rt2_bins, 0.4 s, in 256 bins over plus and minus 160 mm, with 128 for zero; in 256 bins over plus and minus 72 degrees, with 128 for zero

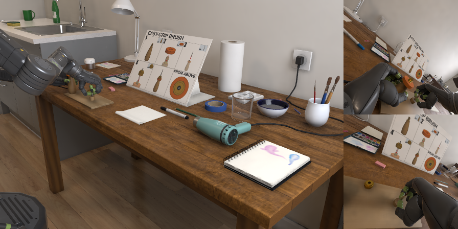R 487 -198 26, 12 11 -99, 93 -35 7, 0, tips 18 36 106, 19 53 108, 6 43 68, -10 40 60, -21 40 54. L 470 -50 74, 17 -98 -9, -98 -17 -6, 23, tips 15 -25 124, 21 -61 126, 3 -64 125, -12 -66 121, -28 -61 109. Base. Camera -193 -1395 476, 64 67 -37, 72 -69 0

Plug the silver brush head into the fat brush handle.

0 128 128 131 128 128 128 255 128 128 128 128 128 128 128 129 126 128 129 127 128 129 127 128 128 128 128 128 128 234 128 128 128 128 128 128 128 128 128 128 128 128 128 128 128 128 128 128
